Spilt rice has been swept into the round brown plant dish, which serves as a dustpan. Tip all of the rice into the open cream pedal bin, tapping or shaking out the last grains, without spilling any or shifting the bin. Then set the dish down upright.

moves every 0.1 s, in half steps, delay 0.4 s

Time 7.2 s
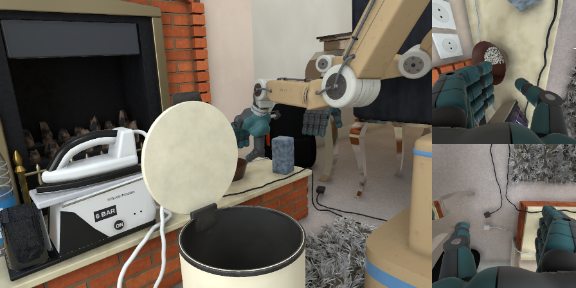C513 R614570581500600500420500440157t500404681i543593684m514593684r486593684l457593684e671506521 L519577535471586543548551429049t500539680i543464683m514464683r486464683l457464683e576516433

hold
R500502498500500500500
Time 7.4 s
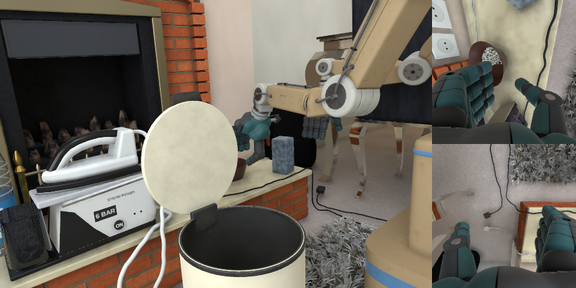C513 R614573582500600500420500440157t500404681i543593684m514593684r486593684l457593684e672512522 L519581535471586543548551429049t500539680i543464683m514464683r486464683l457464683e576522432

R500502498
hold
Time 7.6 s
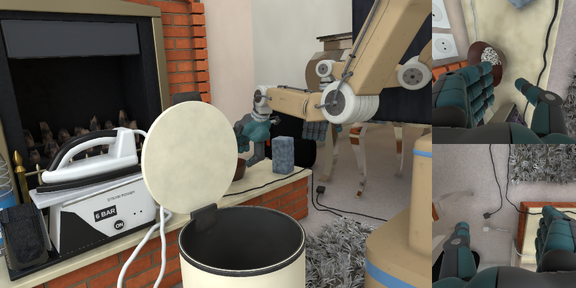C513 R614574582500600500420500440157t500404681i543593684m514593684r486593684l457593684e672515522 L519581535471586543548552429049t500539680i543464683m514464683r486464683l457464683e576526432

L500502498
L497510504
L494524513
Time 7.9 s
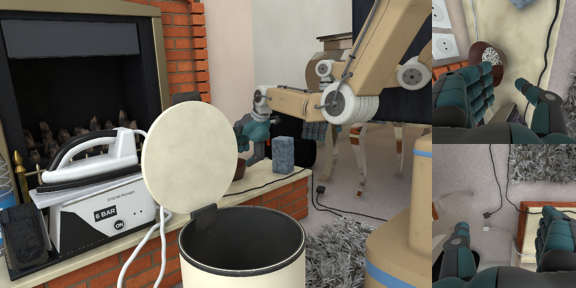C513 R614574582500600500420500440157t500404681i543593684m514593684r486593684l457593684e672516523 L519581536471585543548552429049t500539680i543464683m514464683r486464683l457464683e575526432

L488542523
L483558532502502502500
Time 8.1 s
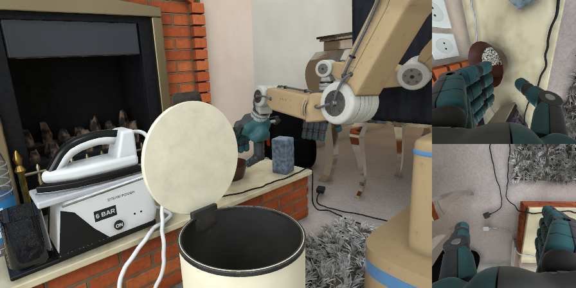C513 R614574582500600500420500440157t500404681i543593684m514593684r486593684l457593684e672516523 L519581536471585543548552429049t500539680i543464683m514464683r486464683l457464683e575526432

L478564535t500495500i500505500m500505500r500505500l500505500
L479562531
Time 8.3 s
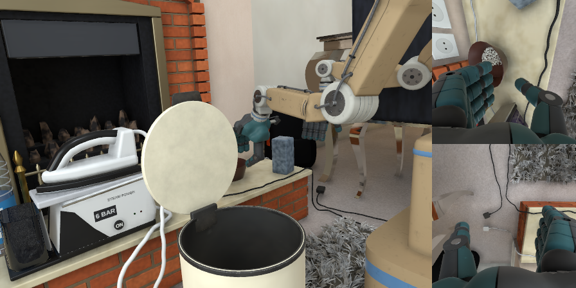C513 R614574582500600500420500440157t500404681i543593684m514593684r486593684l457593684e672516523 L519582536471585543548552429049t500539680i543464683m514464683r486464683l457464683e575526433

L484546524t500490500i500509500m500509500r500509500l500509500
L492530513t500488500i500511500m500511500r500511500l500511500
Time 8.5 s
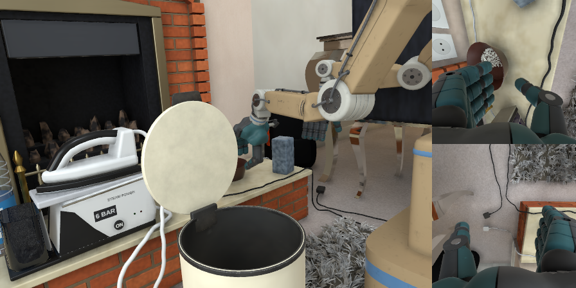C513 R614574582500600500420500440157t500404681i543593684m514593684r486593684l457593684e672516523 L518585538471586543548552429049t500539680i543464683m514464683r486464683l457464683e574524436

L495516503t500488500i500511500m500511500r500511500l500511500
Lt500488500i500512500m500512500r500512500l500512500
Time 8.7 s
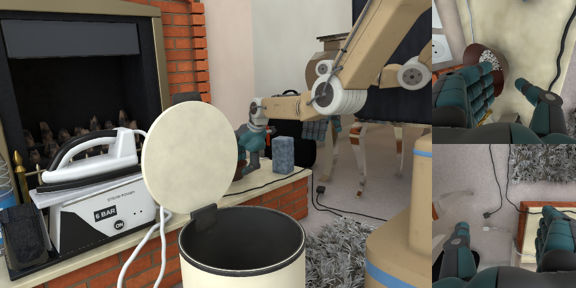C513 R614574582500600500420500440157t500404681i543593684m514593684r486593684l457593684e672516523 L515593543471585543547552429048t500538680i543465683m514465683r486465683l457465683e571520441

Lt500495500i500502500m500502500r500502500l500502500
Lt500494497i500501499m500501499r500501499l500501499
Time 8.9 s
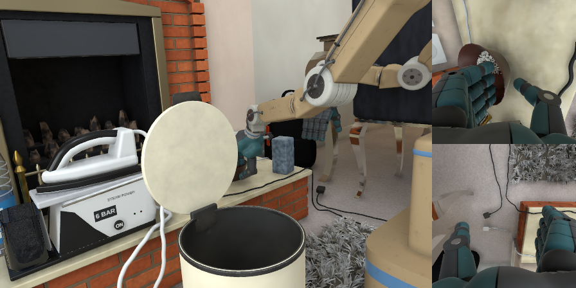C513 R614574582500600500420500440157t500404681i543593684m514593684r486593684l457593684e672516523 L513598545471585543547552429042t500536680i543468683m514468683r486468683l457468683e568516447

Lt500485494i500504498m500504498r500504498l500504498
L502500498t500482492i500507497m500507497r500507497l500507497
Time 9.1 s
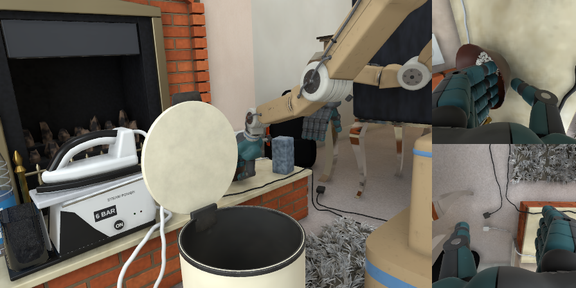C513 R614574582500600500420500440157t500404681i543593684m514593684r486593684l457593684e672516523 L512601547471585544547553429025t500528680i543477683m514477683r486477683l457477683e567514449

Lt500485494m500506498r500506498
Lt500484494i500508498m500508498r500508498l500508498
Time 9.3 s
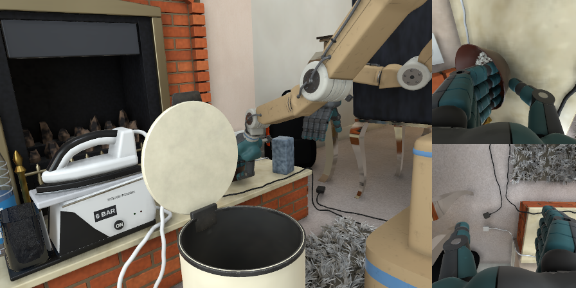C513 R614574582500600500420500440157t500404681i543593684m514593684r486593684l457593684e672516523 L512601547471585544547553429017t500524681i543481683m514481683r486481683l457481683e567514449

L502490498m500507498r500507498
L503476496
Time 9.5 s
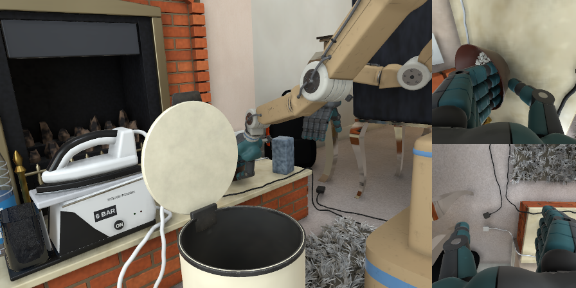C513 R614574582500600500420500440157t500404681i543593684m514593684r486593684l457593684e672516523 L512601547471585544547553429015t500522679i543480683m514480683r486480683l457480683e567514449

L503466496
L500464498t500483493i500509497m500508497r500508497l500509497
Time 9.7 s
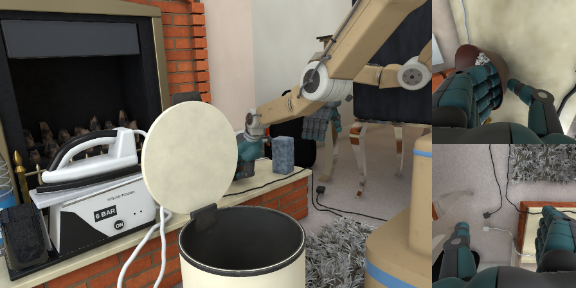C513 R614574582500600500420500440157t500404681i543593684m514593684r486593684l457593684e672516523 L512601547471585544547553429014t500521679i543481683m514481683r486481683l457481683e567514449

L500472498t500480492i500510497m500509497r500509497l500510497
Lt500479490i500511496m500510496r500510496l500511496
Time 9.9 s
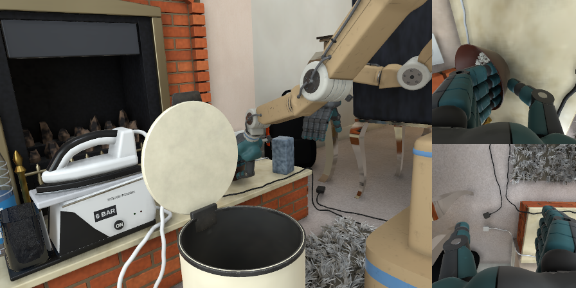C513 R614574582500600500420500440157t500404681i543593684m514593684r486593684l457593684e672516523 L512600547471585544547553429013t500521679i543481683m514481683r486481683l457481683e568514449

L500498498t500478489
Lm500510496r500510496
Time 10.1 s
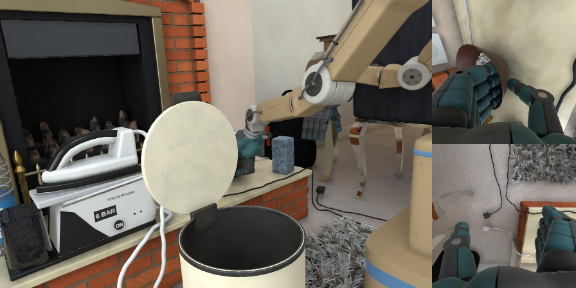C513 R614574582500600500420500440157t500404681i543593684m514593684r486593684l457593684e672516523 L513597547471585544547553429013t500521679i543481683m514481683r486481683l457481683e568516447

Lt500478490l500512495
hold
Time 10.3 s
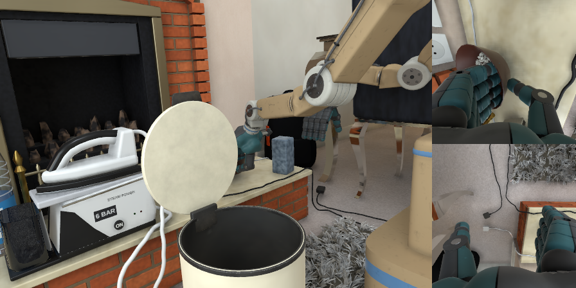C513 R614574582500600500420500440157t500404681i543593684m514593684r486593684l457593684e672516523 L513594547471585544547553429012t500520679i543482683m514482683r486482683l457482683e569517445

hold
L502500500
